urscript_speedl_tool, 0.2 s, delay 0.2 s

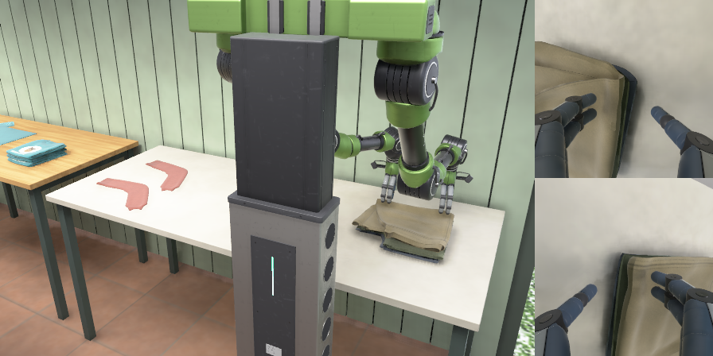R 627 786 1545, -9 96 -27, -26 -28 -92, 74, tips 0 -46 146, 12 45 147, -12 45 147. L 451 787 1640, -13 96 -24, 43 27 86, 74, tips 0 46 146, 12 -45 147, -12 -45 147. Base. Camera 856, -1 39 92, 100 2 0

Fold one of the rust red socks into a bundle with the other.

speedl(in_tool([-0.008, 0.035, -0.091, 0.15, -0.07, -0.05]), a=5) # right
rq_move(105) # right
set_thumb([0.000, 0.000, 0.000]) # right
set_index([0.000, 0.000, 0.000]) # right
set_middle([0.000, 0.000, 0.000]) # right
speedl(in_tool([0.010, -0.054, -0.120, -0.19, 0.01, -0.07]), a=5) # left
rq_move(104) # left
set_thumb([0.000, 0.000, 0.000]) # left
set_index([0.000, 0.000, 0.000]) # left
set_middle([0.000, 0.000, 0.000]) # left
set_base([0.000, 0.000, 0.00])
